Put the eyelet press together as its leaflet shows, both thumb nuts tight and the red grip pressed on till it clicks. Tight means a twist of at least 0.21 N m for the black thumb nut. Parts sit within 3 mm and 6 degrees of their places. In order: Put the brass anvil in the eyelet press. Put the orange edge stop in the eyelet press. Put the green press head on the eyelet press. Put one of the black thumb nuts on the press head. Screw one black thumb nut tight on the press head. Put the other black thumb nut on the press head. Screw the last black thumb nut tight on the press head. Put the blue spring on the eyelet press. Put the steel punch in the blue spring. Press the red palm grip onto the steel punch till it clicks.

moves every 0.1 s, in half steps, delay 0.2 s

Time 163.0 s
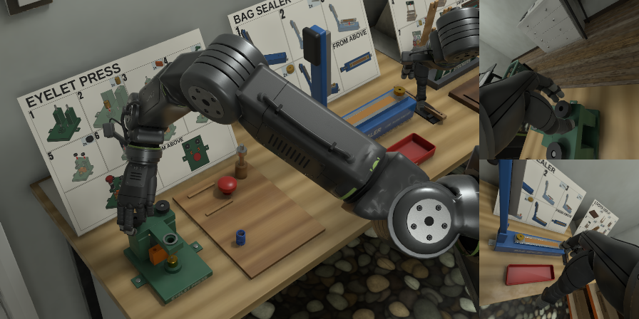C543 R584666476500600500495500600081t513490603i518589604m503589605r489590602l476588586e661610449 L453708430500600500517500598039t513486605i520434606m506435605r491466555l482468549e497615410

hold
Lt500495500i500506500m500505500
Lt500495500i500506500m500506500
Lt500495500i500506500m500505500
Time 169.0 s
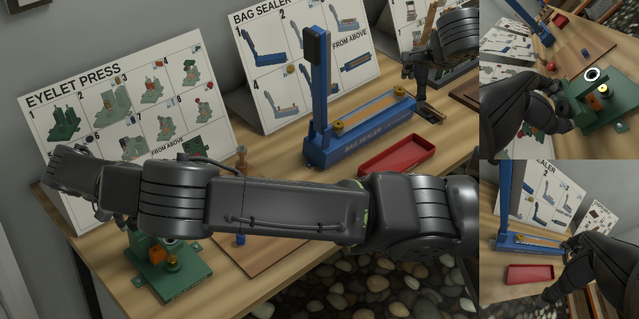C543 R584666476500600500495500600081t513490603i518589604m503589605r489590602l476588586e661610449 L454708429500600500427500432039t513487605i520435606m505435605r492466552l482467546e483631370

L504496499500482500500
L504498499500460500500r500500501
L504498499500430500500
L502498500502406500500
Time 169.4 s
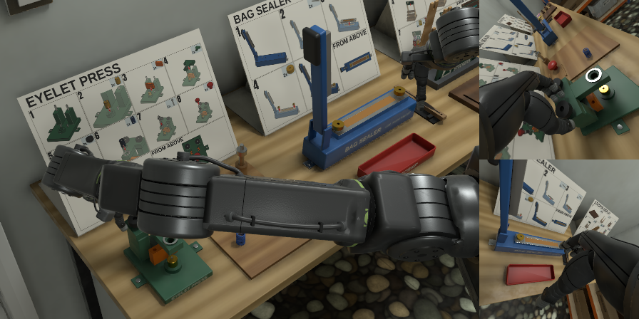C543 R584666476500600500495500600081t513490603i518589604m503589605r489590602l476588586e661610449 L454708430500600500431500428039t513487605i520435606m505435605r492466555l482467550e483630370

L502498498502390500500
L501498496500384500500
L501498496500382500500
L499498496500382502500
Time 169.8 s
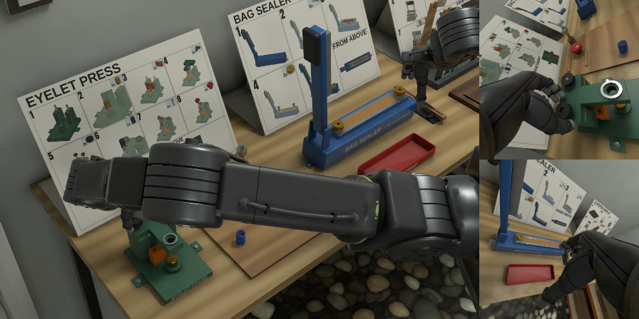C543 R584666476500600500495500600081t513490603i518589604m503589605r489590602l476588586e662610449 L454708430500600500477500403039t513487605i520435606m505435605r492466555l482467550e486621366

L500496498500382502500
L500496498500382502500
L502496498500382502500
L504498497500382502500e530454608
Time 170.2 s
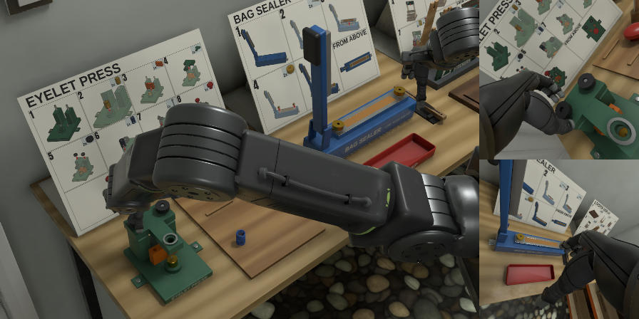C543 R584666476500600500495500600081t513490603i518589604m503589605r489590602l476588586e661610449 L453708430500600500545500410039t513487605i520435606m505435605r492466555l482467550e491610367

L503500495500382502500
L502500498500382502500
L502500500500382500500e525498601
L502500500500382500500e503520562
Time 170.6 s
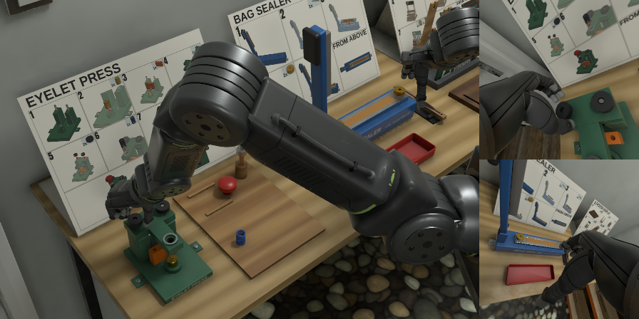C543 R584666476500600500495500600081t513490603i518589604m503589605r489590602l476588586e661610449 L453707430500600500592500460039t513487605i520435606m505435605r492466555l482467550e496601382

L504500497500382500500
L507500495500382498500
L508500497500384498500
L508500497500384498500e486550543
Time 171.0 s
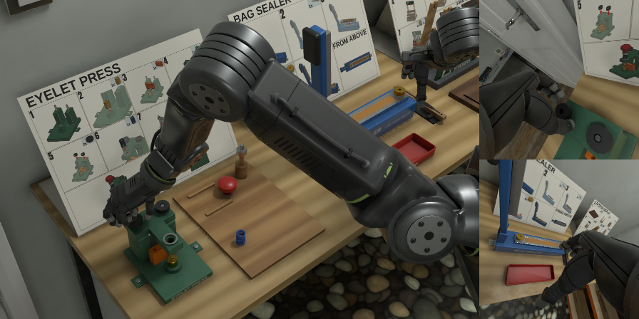C543 R584666476500600500495500600081t513490603i518589604m503589605r489590602l476588586e661610449 L453708430499600501596501528039t513487605i520435606m505435605r492466555l482467550e498602395

L506500499500382498500e488552547
L504498497500386498500e500548557
L504498497502402498500e509540559
L502498500502424500500e514530556
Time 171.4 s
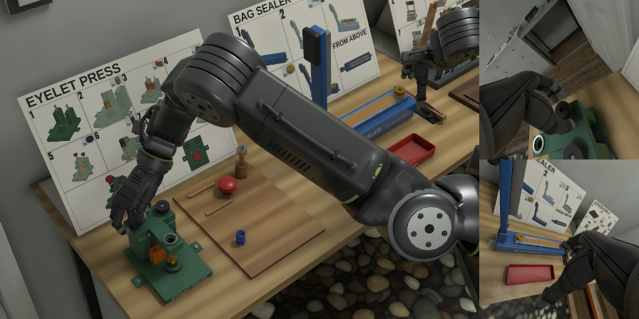C543 R584666476500600500495500600081t513490603i518589604m503589605r489590602l476588586e661610449 L453708429499600500556501583039t513487605i520435606m505435605r492466555l482467550e496610402

L502498502502454500500
L502498500500478500500
hold
Lt500497500i499504500m500503500
